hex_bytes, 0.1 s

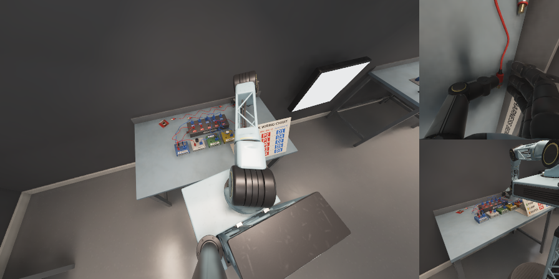R 272 1030 1038, -21 82 53, -30 -57 77, 23, tips 0 8 163, 30 55 178, 0 54 178, -30 55 178. Camera 1886, 0 85 53, 100 0 0

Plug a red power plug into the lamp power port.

800800800800800800DA3800800800800800800800800800800800800
